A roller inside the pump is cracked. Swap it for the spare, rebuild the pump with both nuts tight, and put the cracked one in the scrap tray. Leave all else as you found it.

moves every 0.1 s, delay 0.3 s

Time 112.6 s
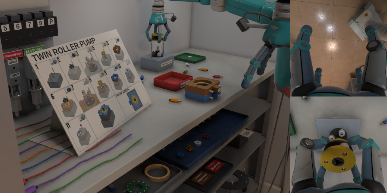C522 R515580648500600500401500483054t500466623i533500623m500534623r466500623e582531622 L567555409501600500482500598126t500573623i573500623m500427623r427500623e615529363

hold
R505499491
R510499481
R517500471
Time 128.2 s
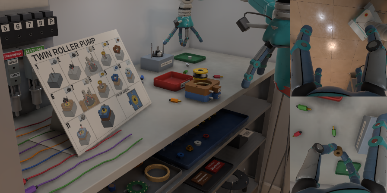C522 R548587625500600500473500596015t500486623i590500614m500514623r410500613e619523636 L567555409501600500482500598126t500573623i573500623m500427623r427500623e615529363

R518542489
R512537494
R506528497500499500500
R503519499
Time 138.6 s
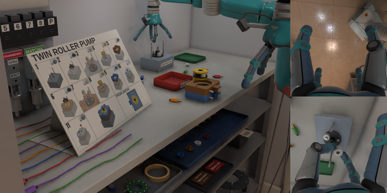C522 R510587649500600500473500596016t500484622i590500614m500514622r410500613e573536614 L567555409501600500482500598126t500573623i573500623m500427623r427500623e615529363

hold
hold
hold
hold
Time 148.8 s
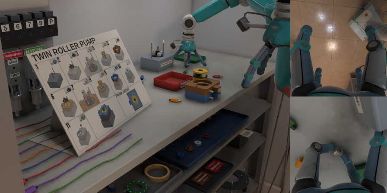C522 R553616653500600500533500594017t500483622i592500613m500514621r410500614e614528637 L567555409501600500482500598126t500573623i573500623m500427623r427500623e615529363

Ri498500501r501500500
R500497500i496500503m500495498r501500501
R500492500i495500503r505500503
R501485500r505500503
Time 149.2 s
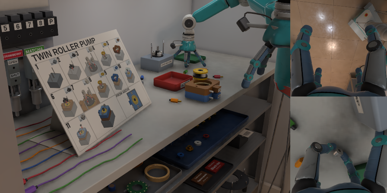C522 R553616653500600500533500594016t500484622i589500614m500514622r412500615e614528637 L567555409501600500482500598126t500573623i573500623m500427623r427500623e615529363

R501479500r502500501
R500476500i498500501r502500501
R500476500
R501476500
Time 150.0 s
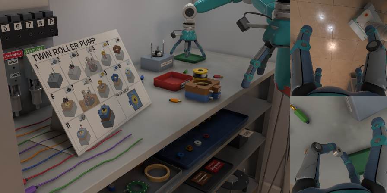C522 R553601653500600500533500595016t500484622i583500618m500514622r417500618e619524637 L567555409501600500482500598126t500573623i573500623m500427623r427500623e615529363

hold
hold
R502490496
R504480492500497500500
R504476487500484500500
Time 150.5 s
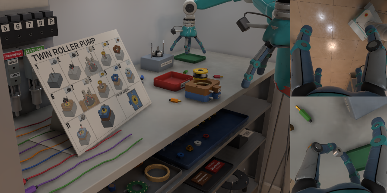C522 R553599653500600500533500595016t500484622i583500618m500514622r417500618e620524637 L567555409501600500482500598126t500573623i573500623m500427623r427500623e615529363

R503477482500470500500
R502479478499463499500
R502480474499461499500
R501482471500459500500
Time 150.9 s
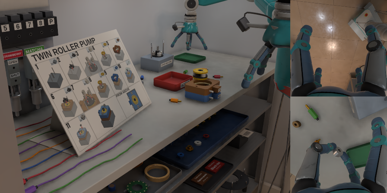C522 R554591648500600500517500599016t500484622i583500618m500514622r417500618e624522637 L567555409501600500482500598126t500573623i573500623m500427623r427500623e615529363

R500483469500458500500
R499485466499457500500
R499486464499456500500
R499488462499456500500
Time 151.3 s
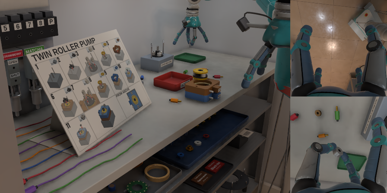C522 R555583637500600501457499591016t500484622i583500618m500514622r417500618e626521637 L567555409501600500482500598126t500573623i573500623m500427623r427500623e615529363

R498489461500455499500
R497491459500454500500
R497492458499453500500
R497493458499452499500
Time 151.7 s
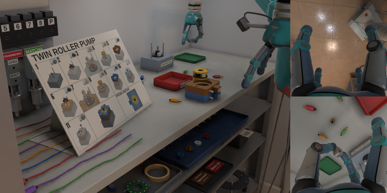C522 R554578621500600500411500545016t500484622i583500618m500514622r417500618e623521636 L567555409501600500482500598126t500573623i573500623m500427623r427500623e615529363

R497493458500452500500
R496495457499452500500
R496496456499451500500
R496497456499451500500e470499490
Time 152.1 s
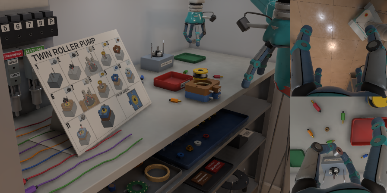C522 R552575603500600501403500475016t500484622i583500618m500514622r417500618e615522635 L567555409501600500482500598126t500573623i573500623m500427623r427500623e615529363

R496498456500451500500e468497487
R495498456500451500500
R495500456500451500500
R495501457502451503500
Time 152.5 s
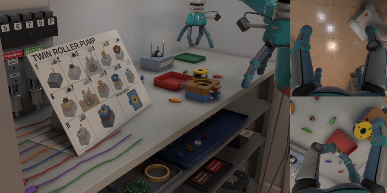C522 R550574584500600500445500416016t500484622i583500618m500514622r417500618e602522631 L567555409501600500482501598126t500573623i573500623m500427623r427500623e615529363

R495502457505452506500
R495503456507452507500e465499473
R496504457510452508500e465499468
R496505458513453508500e465500464
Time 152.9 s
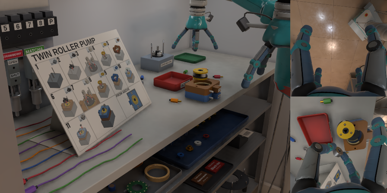C522 R548575564497600502517503401016t500484622i583500618m500514622r417500618e586523622 L567555409501600500482501598126t500573623i573500623m500427623r427500623e615529363

R495505459515454508500e466501460
R495506460518455508500e468500456
R495508461521456507500e471499452
R495509462523459506500
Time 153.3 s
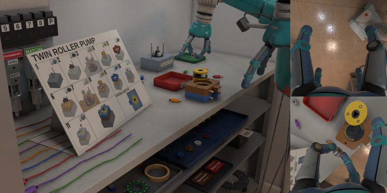C522 R545577546481597512576523439016t500484622i583500618m500514622r417500618e571523607 L567555409501600500482501598126t500573623i573500623m500427623r427500623e615529363

R495509463525461506500
R495510465527462505500
R496512466528464503500e489497443
R495512468529467502500e496489442
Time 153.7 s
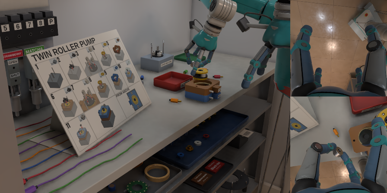C522 R541581529460589524591540506016t500484622i583500618m500514622r417500618e559523585 L567555409501600500482501598126t500573623i573500623m500427623r427500623e615529363

R495513471530470501500e500492444
R495514474530472499500
R495514476528476499500
R495514479519485502500e506504458
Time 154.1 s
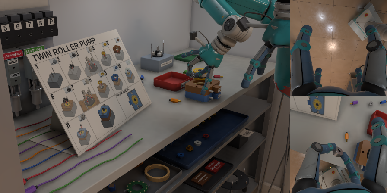C522 R538586515441574533571527566016t500484622i583500618m500514622r417500618e557520559 L567555409501600500482501598126t500573623i573500623m500427623r427500623e615529363

R496514482509495506500e508503462
R498508490503499505500e506501477
R500502497
hold
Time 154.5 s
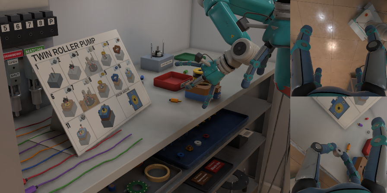C522 R535593505430560539548500587016t500484622i583500618m500514622r417500618e559522541 L567555409501600500482500598126t500573623i573500623m500427623r427500623e615529363

hold
hold
hold
R501498501
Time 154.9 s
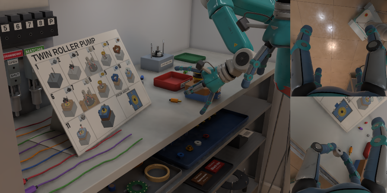C522 R535595503428557539548500588016t500484622i583500618m500514622r417500618e560522539 L567555409501600500482500598126t500573623i573500623m500427623r427500623e615529363

hold
hold
hold
R499510502
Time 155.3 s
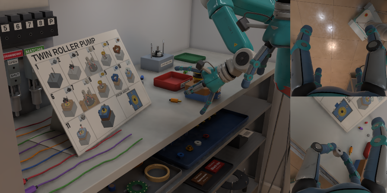C522 R535595503428558539548500588016t500484622i583500618m500514622r417500618e560522539 L567555409501600500482500598126t500573623i573500623m500427623r427500623e615529363

R498521503
R499525502501500501500
R500524501501500503500
R502521500503500506500
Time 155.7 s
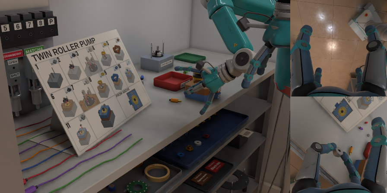C522 R534598504428558539548500588016t500484622i583500618m500514622r417500618e559525539 L567555409501600500482500598126t500573623i573500623m500427623r427500623e615529363

R502518500505500509500
R500515501506500511500
R499512501507500513500e509517475
R498510501508500514500e512518473
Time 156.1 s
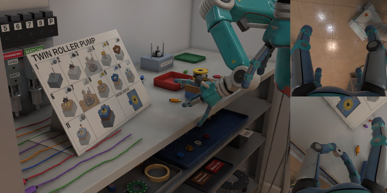C522 R534608504425551542548500587016t500484622i583500618m500514622r417500618e559534532 L567555409501600500482500598126t500573623i573500623m500427623r427500623e615529363

R498508501508500514500
R499506502506500511500
R499504502503499507500
R499502501501499503500
